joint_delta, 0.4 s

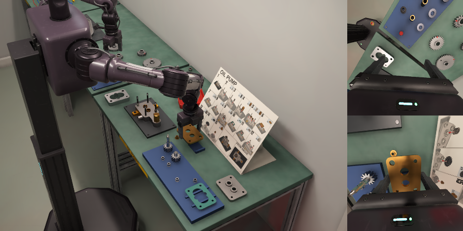R joints 84 45 -118 90 -58 -4 44, 474 -258 47, 0 0 -100, 100 1 0, 84. L joints 115 78 -130 119 -74 -4 75, 370 352 172, 0 0 -100, 81 58 0, 110. Torso joints 895. Base. Camera -247 -1406 1256, 37 68 -63, 87 -49 0

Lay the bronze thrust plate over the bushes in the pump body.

R519425539591437470656490 L502501501501498501500500 T499 B500500500
